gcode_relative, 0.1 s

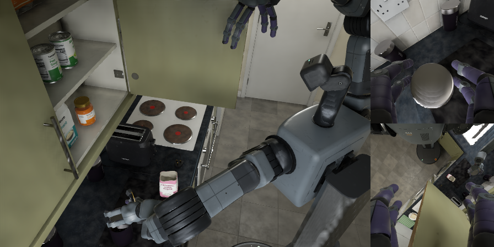R 364 74 875, 0 0 -100, 0 100 0, 151, tips 22 -87 176, 22 87 176, -22 87 176, -22 -87 176. L 419 636 172, 66 36 -66, 23 -93 -28, 88, tips 22 54 176, 22 -53 176, -22 -58 176, -22 58 176. Camera -301 740 1278, 64 -39 -66, -52 -85 0

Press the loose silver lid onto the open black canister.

T2 G91 G1 X-1.1 Y4.0 Z-0.8 A0.0 B0.0 C0.0 S88.1
T2 M100 (ring) 0.0 -1.0 0.0
